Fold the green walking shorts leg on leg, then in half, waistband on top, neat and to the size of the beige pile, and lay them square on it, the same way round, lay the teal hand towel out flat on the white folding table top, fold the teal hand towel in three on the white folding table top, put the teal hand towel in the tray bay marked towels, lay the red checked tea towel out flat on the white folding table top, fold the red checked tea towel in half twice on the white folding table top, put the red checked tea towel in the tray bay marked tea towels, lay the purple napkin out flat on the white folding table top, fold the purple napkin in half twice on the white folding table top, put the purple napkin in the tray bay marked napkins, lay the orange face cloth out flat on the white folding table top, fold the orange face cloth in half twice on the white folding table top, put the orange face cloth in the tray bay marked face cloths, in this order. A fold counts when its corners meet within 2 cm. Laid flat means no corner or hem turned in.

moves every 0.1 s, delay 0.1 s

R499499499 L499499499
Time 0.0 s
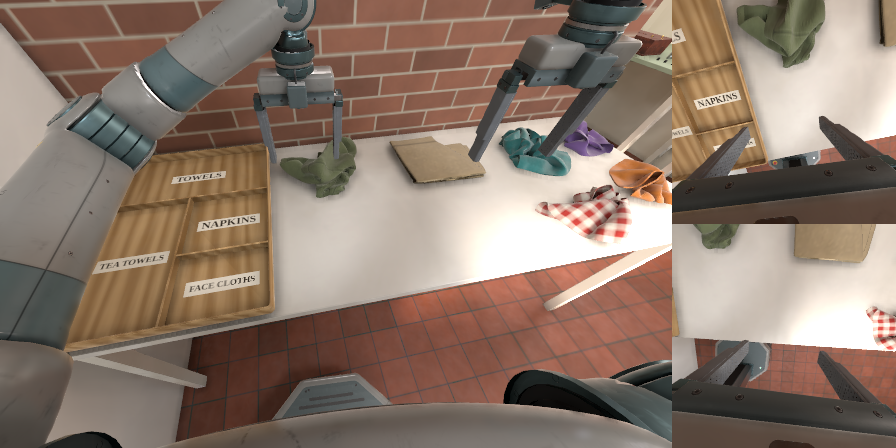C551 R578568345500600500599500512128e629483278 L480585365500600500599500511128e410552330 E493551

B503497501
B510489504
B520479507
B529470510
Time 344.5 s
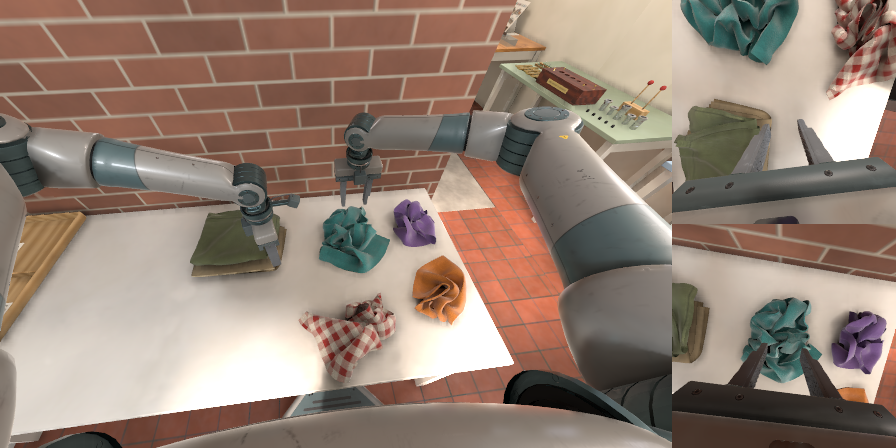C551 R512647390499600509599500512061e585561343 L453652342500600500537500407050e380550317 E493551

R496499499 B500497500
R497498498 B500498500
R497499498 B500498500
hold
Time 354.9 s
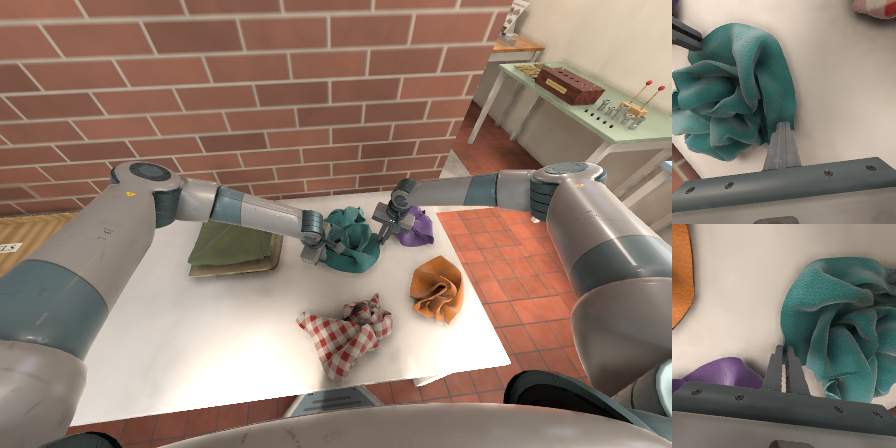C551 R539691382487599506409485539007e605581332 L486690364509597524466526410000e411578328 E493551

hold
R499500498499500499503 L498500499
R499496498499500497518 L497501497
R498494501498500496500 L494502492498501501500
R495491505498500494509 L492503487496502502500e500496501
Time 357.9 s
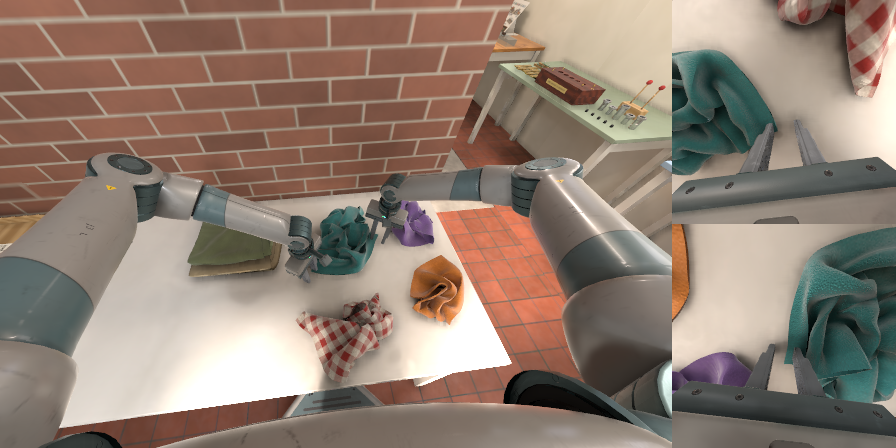C551 R537691384494600503408493539033e598581335 L476691347504600508456509411038e405574327 E493551

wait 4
L500500500
hold
hold
L500500500
hold
hold
R502505497e494501501 L498500497
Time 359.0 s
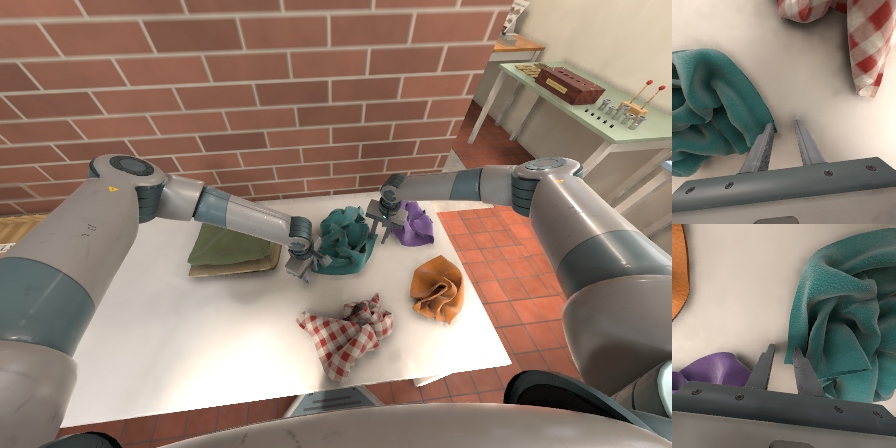C551 R537691384494600503408493539033e598581335 L476691347504600508456509411038e406574327 E493551

R504504497 L497500493
R507504496 L494500489
R510504495 L492500485
R512504494 L491500483
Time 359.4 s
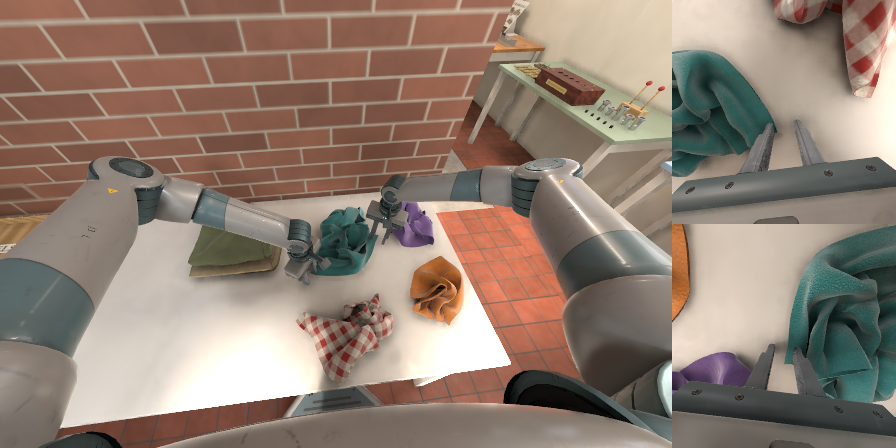C551 R538692384494600503408493539034e598581335 L475692345504600508456509411038e405575326 E493551

R513504493 L491500482
R512504492 L491500483
R512504492 L492500483
R511503492 L494501485
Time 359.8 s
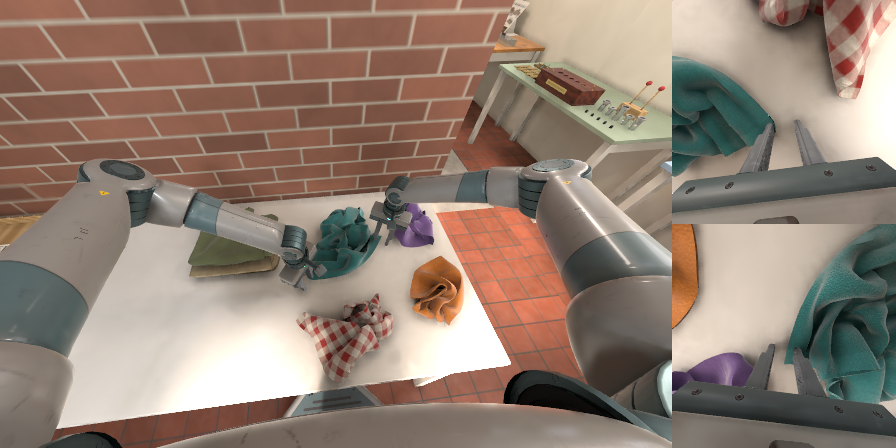C551 R541692383494600503408493539034e602581334 L472692339504600509456509411038e401575325 E493551

R510503493 L495501488
hold
hold
hold
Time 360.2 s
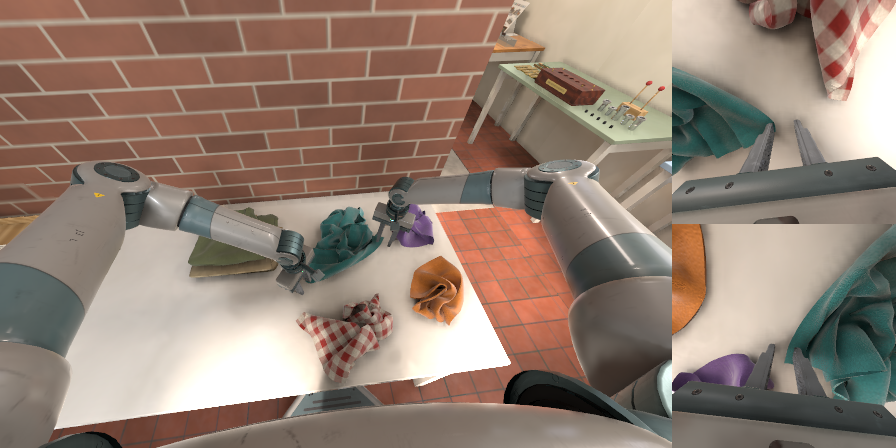C551 R543692382494600503408493540034e603580333 L471692337504600509456510411038e399576324 E493551

L499501497
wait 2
R502498497 L499496498
R502493497 L499491499
R500489497 L499486500500498500500
R498486499500501499505 L501484502499496500500
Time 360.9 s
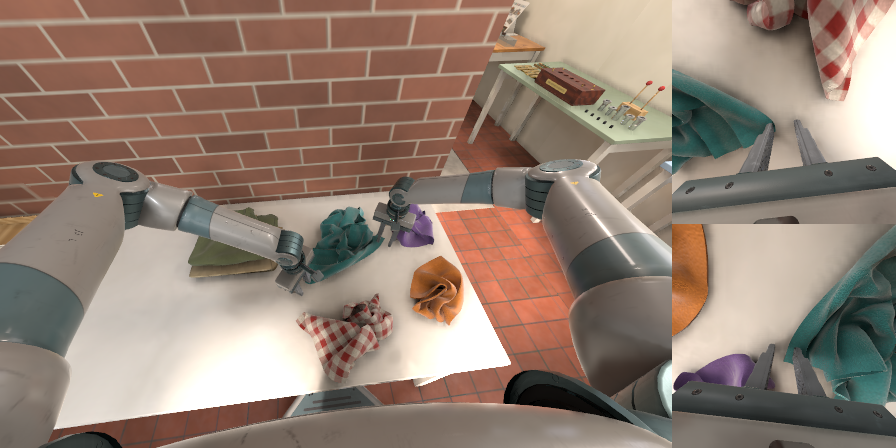C551 R543692381494600503408494540034e604580333 L471692336504600508456509411038e399575324 E493551

R495486501500503500500 L503486504499490500500
R494488502500504500500 L505489507498485501500
R492491505500505500500 L508493511498482501500
R491494507500505500500 L511495514498481501500
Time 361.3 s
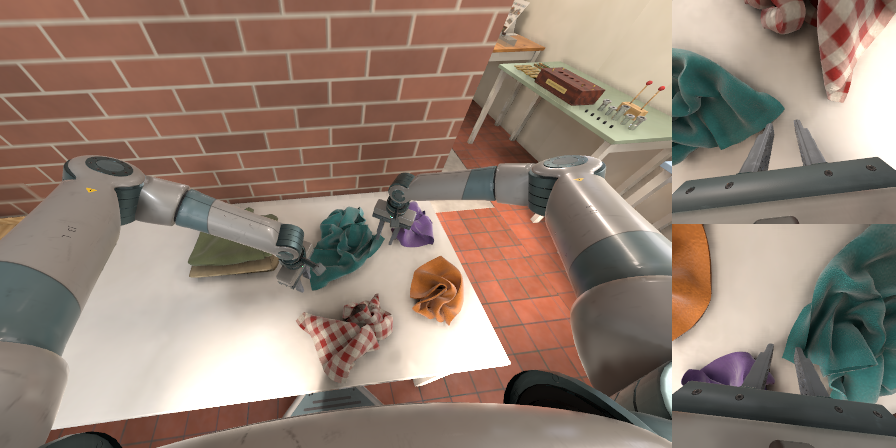C551 R542688381495600503409494542039e604578333 L471687338503600507463508407038e399573324 E493551

R491496507500505500500 L512496514498483500500
R492497506500504500500 L510497512499486500500
L507498508499491500500
hold
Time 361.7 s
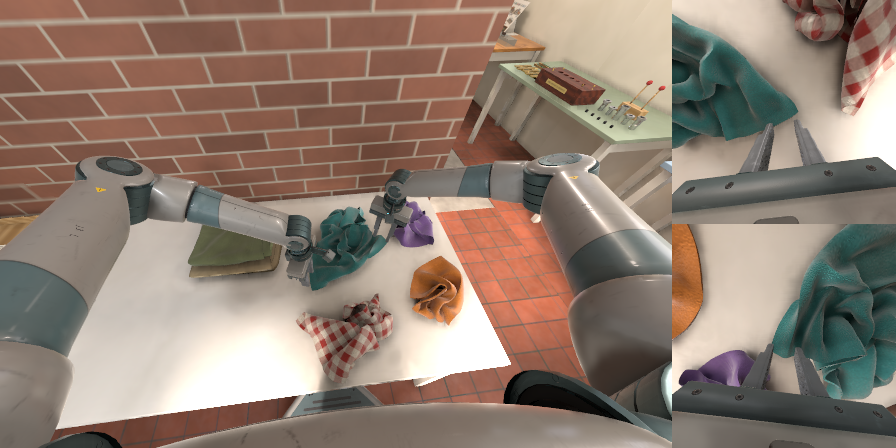C551 R540687384495600503412494546039e601578334 L474686342501600505481505402038e402574325 E493551

R499499500
hold
hold
hold
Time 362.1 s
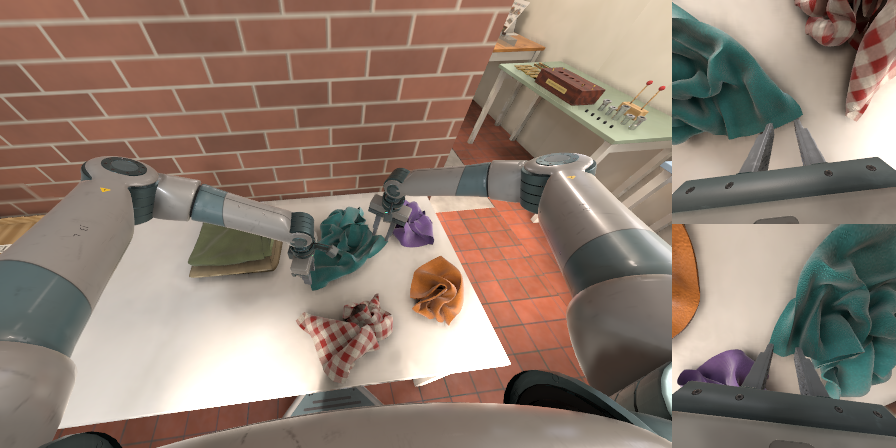C551 R539686384495600503412494547039e601578334 L476686343501600505485505401038e404574326 E493551

R501499496500502500500 L502499495501496500500
R503499494501503500500 L505499491501492500500e505502501
R505499492501506501500 L508500485502486500500e507506501
R507500491501507501500 L509501483502482500500
R507501491501508501500e508499497 L508502483502480500500
